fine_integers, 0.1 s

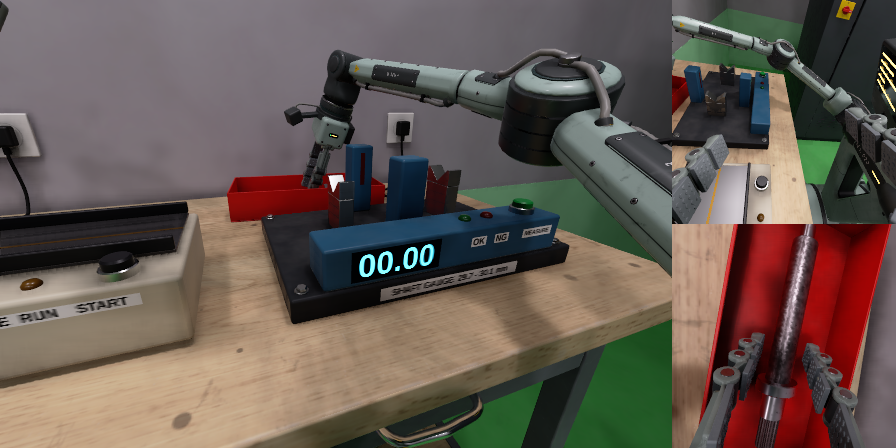R 779 -191 22, 34 23 -91, 94 -12 32, 44. L 428 120 266, -16 -93 -32, -92 2 39, 116. Camera 156 -31 175, 88 -31 -36, -33 -94 0
77928,-19094,2242,22209,20425,6385,4404,42812,11998,26561,15513,-11889,6553,11599

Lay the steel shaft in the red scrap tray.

76479,-19370,6477,22208,20439,6366,4404,42775,12004,26602,15512,-11893,6557,11600
